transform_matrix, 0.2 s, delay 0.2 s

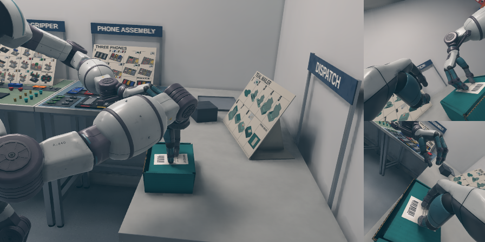R 719 -16 942, 0 0 -100, 0 100 0, 29, tips 22 33 154, 30 82 155, 6 82 154. L 662 172 1025, 73 -31 -61, -57 24 -79, 22, tips 21 -37 153, 30 -79 154, 5 -79 155. Base. Camera 761 -1023 1447, -1 93 -36, 100 3 4
right matrix: -1.000 -0.001 0.003 0.719 -0.001 1.000 -0.002 -0.016 -0.003 -0.002 -1.000 0.942; gripper: 0.029; thumb: 0.022 0.033 0.154; index: 0.030 0.082 0.155; middle: 0.006 0.082 0.154
left matrix: -0.389 -0.566 0.727 0.662 -0.921 0.235 -0.310 0.172 0.004 -0.790 -0.613 1.025; gripper: 0.022; thumb: 0.021 -0.037 0.153; index: 0.030 -0.079 0.154; middle: 0.005 -0.079 0.155
base: 0.000 0.000 0.000

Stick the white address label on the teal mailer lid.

right matrix: -1.000 -0.001 0.000 0.706 -0.001 1.000 0.001 -0.017 0.000 0.001 -1.000 0.951; gripper: 0.028; thumb: 0.022 0.034 0.154; middle: 0.006 0.083 0.155
left matrix: -0.389 -0.567 0.726 0.662 -0.921 0.235 -0.310 0.171 0.005 -0.789 -0.614 1.023; gripper: 0.023
